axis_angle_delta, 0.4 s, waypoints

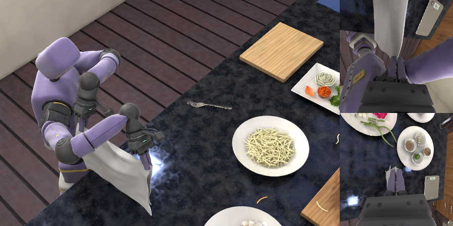R 379 -377 283, 24 -58 -78, -56 -74 38, 2. L 152 -203 279, -27 -36 -89, -54 -71 45, 2. Camera 503 -1168 1440, -3 66 -75, 100 -3 -6

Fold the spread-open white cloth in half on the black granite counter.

right position: 0.6 1.0 -0.6; rotation: 0.77 -0.61 -0.21 0.7; gripper: 0.0
left position: 0.6 0.8 -0.6; rotation: 0.63 -0.78 0.00 0.9; gripper: 0.0
